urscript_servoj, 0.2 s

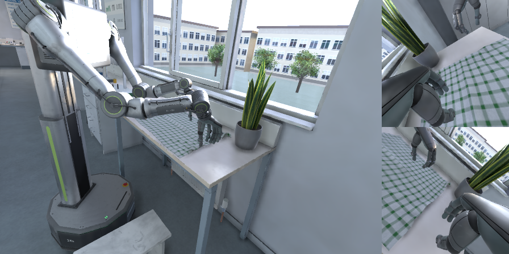R joints 44 13 60 40 -79 -49, 778 -200 954, -3 -5 -100, 57 82 -5, 44, tips 18 25 148, 25 87 149, 5 87 149, -15 88 145, -33 90 130. L joints 29 0 85 15 -78 -20, 710 131 927, -1 1 -100, -87 50 1, 45, tips 18 -24 148, 25 -87 149, 5 -87 149, -15 -88 145, -33 -91 130. Torso joints 898. Camera 738 -1000 1380, -4 91 -41, 99 8 9
servoj([0.7639, 0.2267, 1.0461, 0.6915, -1.3840, -0.8490]) # right
rq_move(157) # right
set_thumb([0.018, 0.025, 0.148]) # right
set_index([0.025, 0.087, 0.149]) # right
set_middle([0.005, 0.087, 0.149]) # right
set_ring([-0.015, 0.088, 0.145]) # right
set_little([-0.033, 0.090, 0.130]) # right
servoj([0.5064, 0.0071, 1.4772, 0.2590, -1.3592, -0.3415]) # left
rq_move(154) # left
set_thumb([0.018, -0.024, 0.148]) # left
set_index([0.025, -0.087, 0.149]) # left
set_middle([0.005, -0.087, 0.149]) # left
set_ring([-0.015, -0.088, 0.145]) # left
set_little([-0.033, -0.091, 0.130]) # left
set_torso([0.898])

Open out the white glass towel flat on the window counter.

servoj([0.7637, 0.2275, 1.0485, 0.6924, -1.3862, -0.8472]) # right
servoj([0.6296, -0.0044, 1.2391, 0.3345, -1.2479, -0.4570]) # left
set_middle([0.004, -0.086, 0.150]) # left
